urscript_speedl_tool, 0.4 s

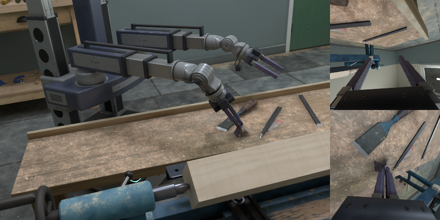R 221 589 1040, 53 85 4, 85 -53 6, 3. L 431 494 1282, 77 45 -45, 51 0 86, 80. Camera 1118, -4 44 90, 100 8 0

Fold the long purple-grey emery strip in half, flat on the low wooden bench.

speedl(in_tool([0.019, -0.087, -0.160, -0.55, 0.12, -0.12]), a=5) # right
rq_move(236) # right
speedl(in_tool([0.000, 0.000, 0.000, 0.00, 0.00, 0.00]), a=5) # left
rq_move(0) # left
